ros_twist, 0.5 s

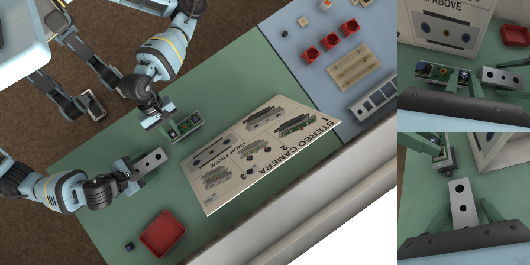R 569 49 23, 7 65 -76, 99 -10 0, 76. L 550 180 79, 69 -7 -72, -10 -100 0, 23. Base. Camera 650 206 992, -5 4 -100, 65 76 0

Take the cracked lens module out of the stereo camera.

right_twist: {linear: {x: 0.019, y: -0.032, z: 0.080}, angular: {x: 0.00, y: 0.00, z: -0.28}}
right_gripper: {position: 0.076}
left_twist: {linear: {x: -0.002, y: 0.025, z: 0.070}, angular: {x: 0.00, y: 0.00, z: 0.00}}
left_gripper: {position: 0.000}
cmd_vel: {linear: {x: 0.000, y: 0.000}, angular: {z: 0.000}}
